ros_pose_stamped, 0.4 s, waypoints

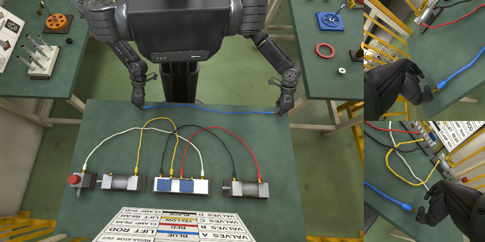R 117 -203 59, -1 -10 -99, 100 -10 0, 10, tips 15 23 90, 14 56 91, 6 36 62, -8 34 55, -18 33 50. L 187 496 57, 1 10 -99, -100 7 0, 11, tips 15 -23 91, 14 -56 92, 6 -37 62, -8 -34 56, -18 -33 50. Base. Camera 546 -10 950, -34 1 -94, 5 100 -1
right_pose: {position: {x: 0.1167, y: -0.2027, z: 0.0594}, orientation: {x: 0.739, y: 0.671, z: -0.039, w: 0.034}}
right_gripper: {position: 0.0104}
right_thumb: {thumb_x: 0.0146, thumb_y: 0.0230, thumb_z: 0.0905}
right_index: {index_x: 0.0144, index_y: 0.0557, index_z: 0.0914}
right_middle: {middle_x: 0.0056, middle_y: 0.0365, middle_z: 0.0620}
right_ring: {ring_x: -0.0081, ring_y: 0.0343, ring_z: 0.0553}
right_little: {little_x: -0.0176, little_y: 0.0329, little_z: 0.0499}
left_pose: {position: {x: 0.1868, y: 0.4963, z: 0.0570}, orientation: {x: -0.680, y: 0.731, z: 0.033, w: 0.039}}
left_gripper: {position: 0.0112}
left_thumb: {thumb_x: 0.0148, thumb_y: -0.0228, thumb_z: 0.0905}
left_index: {index_x: 0.0144, index_y: -0.0565, index_z: 0.0918}
left_middle: {middle_x: 0.0056, middle_y: -0.0368, middle_z: 0.0623}
left_ring: {ring_x: -0.0082, ring_y: -0.0337, ring_z: 0.0558}
left_little: {little_x: -0.0177, little_y: -0.0333, little_z: 0.0495}
base: {forward: 0.0000, left: 0.0000, turn_left: 0.000}

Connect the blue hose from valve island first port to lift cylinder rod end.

right_pose: {position: {x: 0.1135, y: -0.1906, z: -0.0012}, orientation: {x: 0.671, y: 0.739, z: -0.035, w: 0.040}}
right_gripper: {position: 0.0103}
right_thumb: {thumb_x: 0.0145, thumb_y: 0.0229, thumb_z: 0.0905}
right_index: {index_x: 0.0141, index_y: 0.0555, index_z: 0.0913}
right_middle: {middle_x: 0.0056, middle_y: 0.0365, middle_z: 0.0621}
right_ring: {ring_x: -0.0081, ring_y: 0.0343, ring_z: 0.0545}
right_little: {little_x: -0.0173, little_y: 0.0329, little_z: 0.0493}
left_pose: {position: {x: 0.1838, y: 0.4822, z: 0.0005}, orientation: {x: -0.677, y: 0.734, z: 0.037, w: 0.040}}
left_gripper: {position: 0.0108}
left_thumb: {thumb_x: 0.0149, thumb_y: -0.0224, thumb_z: 0.0901}
left_index: {index_x: 0.0145, index_y: -0.0566, index_z: 0.0915}
left_middle: {middle_x: 0.0056, middle_y: -0.0368, middle_z: 0.0624}
left_ring: {ring_x: -0.0082, ring_y: -0.0336, ring_z: 0.0558}
left_little: {little_x: -0.0175, little_y: -0.0333, little_z: 0.0496}
